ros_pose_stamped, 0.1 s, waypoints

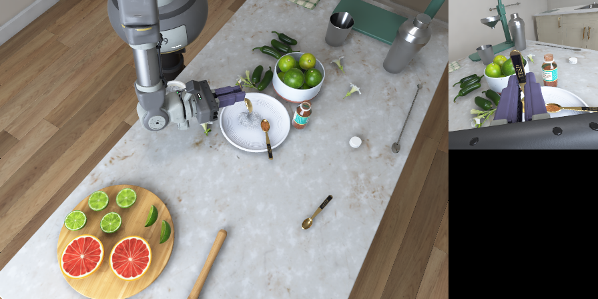R 482 160 143, -14 99 -10, 99 14 0, 10. Camera 997 1 839, -46 11 -88, 22 98 1
pose: {position: {x: 0.4824, y: 0.1602, z: 0.1434}, orientation: {x: -0.486, y: -0.560, z: -0.440, w: 0.507}}
gripper: {position: 0.0104}

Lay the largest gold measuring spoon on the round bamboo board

pose: {position: {x: 0.4828, y: 0.1517, z: 0.1409}, orientation: {x: -0.465, y: -0.536, z: -0.461, w: 0.532}}
gripper: {position: 0.0000}
